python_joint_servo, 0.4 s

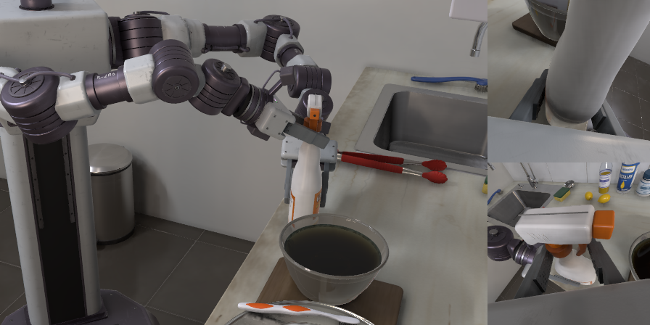R joints 88 -23 -65 55 -48 -6 -105, 508 421 199, 12 87 -47, 99 -14 -1, 52. L joints 115 99 -125 113 -23 11 -105, 505 409 58, 75 -46 -47, -53 -85 0, 56. Torso joints 630. Camera 1340 -127 656, -80 38 -47, 41 91 4
right.servo_j([1.542, -0.399, -1.132, 0.954, -0.837, -0.102, -1.827])
right.gripper.move(0.052)
left.servo_j([2.002, 1.726, -2.177, 1.978, -0.395, 0.190, -1.836])
left.gripper.move(0.056)
torso.move(0.630)

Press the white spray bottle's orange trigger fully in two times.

right.servo_j([1.537, -0.394, -1.133, 0.976, -0.830, -0.131, -1.815])
right.gripper.move(0.081)
left.servo_j([2.003, 1.736, -2.174, 1.985, -0.395, 0.181, -1.829])
left.gripper.move(0.042)
